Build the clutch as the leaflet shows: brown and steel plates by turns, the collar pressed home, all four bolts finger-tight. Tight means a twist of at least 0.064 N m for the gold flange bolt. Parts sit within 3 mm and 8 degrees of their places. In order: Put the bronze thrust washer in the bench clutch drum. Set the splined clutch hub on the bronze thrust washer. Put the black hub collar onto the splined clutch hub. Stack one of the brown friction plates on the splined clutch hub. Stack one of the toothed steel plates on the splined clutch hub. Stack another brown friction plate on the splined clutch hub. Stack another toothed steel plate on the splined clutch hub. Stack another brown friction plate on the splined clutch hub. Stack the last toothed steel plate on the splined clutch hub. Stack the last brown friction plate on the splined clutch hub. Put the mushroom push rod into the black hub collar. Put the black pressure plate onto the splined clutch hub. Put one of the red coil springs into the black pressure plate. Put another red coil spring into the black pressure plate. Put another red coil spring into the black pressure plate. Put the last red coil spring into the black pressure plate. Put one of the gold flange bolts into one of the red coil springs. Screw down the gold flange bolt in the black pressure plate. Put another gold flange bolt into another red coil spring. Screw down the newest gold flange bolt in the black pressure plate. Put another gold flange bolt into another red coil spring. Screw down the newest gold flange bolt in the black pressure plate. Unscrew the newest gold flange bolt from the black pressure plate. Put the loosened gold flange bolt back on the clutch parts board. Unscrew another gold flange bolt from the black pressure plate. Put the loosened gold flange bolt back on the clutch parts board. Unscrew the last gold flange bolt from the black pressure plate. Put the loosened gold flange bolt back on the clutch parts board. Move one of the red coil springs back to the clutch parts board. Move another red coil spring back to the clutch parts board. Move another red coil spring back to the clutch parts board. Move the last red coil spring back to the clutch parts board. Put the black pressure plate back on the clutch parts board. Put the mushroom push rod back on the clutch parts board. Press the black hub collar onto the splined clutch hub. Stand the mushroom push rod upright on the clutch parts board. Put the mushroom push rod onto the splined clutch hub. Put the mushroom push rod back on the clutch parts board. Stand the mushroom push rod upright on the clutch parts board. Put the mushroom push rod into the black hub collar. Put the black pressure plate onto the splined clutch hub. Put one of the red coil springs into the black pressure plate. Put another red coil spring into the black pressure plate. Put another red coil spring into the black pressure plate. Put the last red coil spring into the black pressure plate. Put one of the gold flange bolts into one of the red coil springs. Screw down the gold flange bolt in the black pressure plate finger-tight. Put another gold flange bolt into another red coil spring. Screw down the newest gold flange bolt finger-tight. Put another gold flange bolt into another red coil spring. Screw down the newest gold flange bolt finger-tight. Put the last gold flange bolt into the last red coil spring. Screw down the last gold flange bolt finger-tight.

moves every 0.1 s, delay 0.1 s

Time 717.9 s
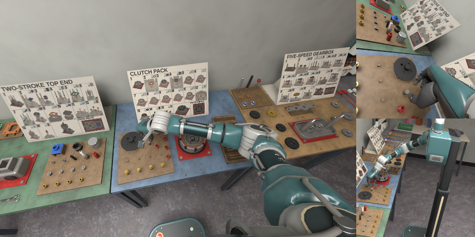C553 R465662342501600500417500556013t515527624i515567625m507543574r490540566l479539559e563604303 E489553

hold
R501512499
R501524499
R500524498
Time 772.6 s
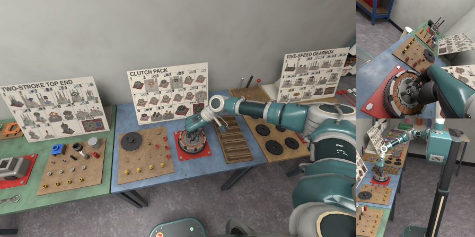C553 R521662344501600500401501484002t515535624i516560625m507544566r490541558l478541553e596577300 E489553

R499502499
R499502499
R499503499
R499503498
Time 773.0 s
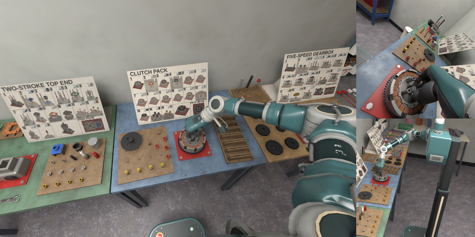C553 R521663344501600500401501484002t515535624i516560625m507544566r490541558l478541553e595578300 E489553

R499503498
R499502499
R499502499
hold
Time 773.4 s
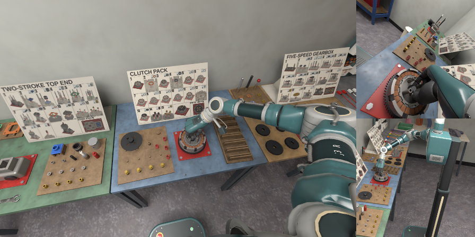C553 R521665344501600500401501484002t515535624i516560625m507544566r490541558l478541553e595579300 E489553

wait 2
Rt500504499i500497499
R499498499t500499500i500499500
R499497499i500501500
R500496499t500498500i500502500
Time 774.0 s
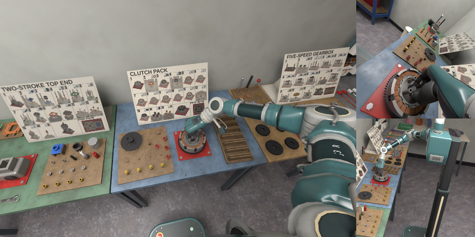C553 R521664344501600500401501484004t515534625i516560625m507544566r490541558l478541553e595579300 E489553

R500492499t500498500i500503500
R499486499t500497500i500503500
R499479498t500495500i499503500m500500502r500500502l500500502
R499476498m500500505r500499504e506487500
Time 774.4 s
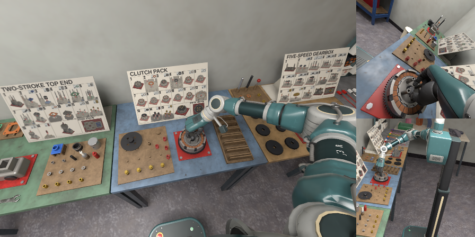C553 R521660344501600500401501484008t515531625i516563625m507544566r490541559l478541553e597576299 E489553

R499483499m500500505r500499504
Ri500501500m500500505r500499505l500500502
Rm500500502r500499503
Rm500500502r500500502l500500502
